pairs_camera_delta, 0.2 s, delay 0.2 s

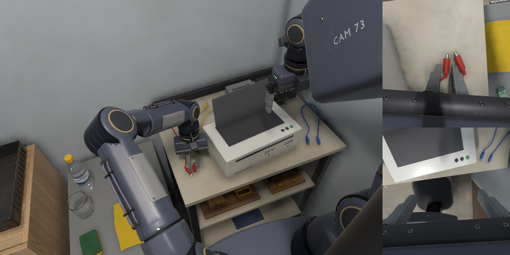R 274 -70 762, 9 67 73, 96 -26 12, 110. L 10 135 977, 11 84 53, -99 15 -2, 17. Base. Camera 825, -9 -67 -74

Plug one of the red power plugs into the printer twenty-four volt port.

R: position x=+0 y=+0 z=+0 rotation rx=+0.1 ry=+0.0 rz=+0.0 | L: position x=+1 y=+4 z=-4
